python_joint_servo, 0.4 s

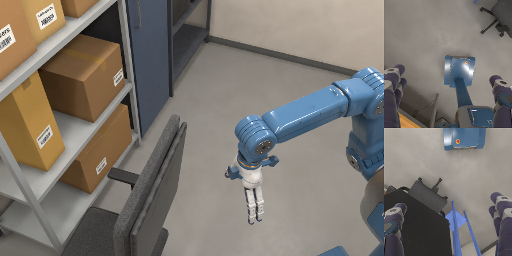R joints 161 0 79 0 -81 -90, 548 -225 388, 0 0 -100, 0 100 0, 126, tips 0 -75 146, 12 74 147, -12 74 147. L joints 154 0 43 0 -111 90, 551 225 529, -1 0 -100, 0 -100 0, 126, tips 0 75 145, 12 -74 147, -12 -74 147. Torso joints 749. Camera 894 182 1188, -29 -62 -73, -92 40 3
right.servo_j([2.818, 0.001, 1.387, -0.001, -1.415, -1.571])
right.gripper.move(0.126)
right.move_thumb(0.000, -0.075, 0.146)
right.move_index(0.012, 0.074, 0.147)
right.move_middle(-0.012, 0.074, 0.147)
left.servo_j([2.696, 0.000, 0.748, 0.000, -1.933, 1.571])
left.gripper.move(0.126)
left.move_thumb(0.000, 0.075, 0.145)
left.move_index(0.012, -0.074, 0.147)
left.move_middle(-0.012, -0.074, 0.147)
torso.move(0.749)

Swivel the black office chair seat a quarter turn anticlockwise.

right.servo_j([2.819, 0.001, 1.383, -0.001, -1.420, -1.571])
left.servo_j([2.686, 0.000, 0.725, -0.001, -1.949, 1.570])
torso.move(0.795)
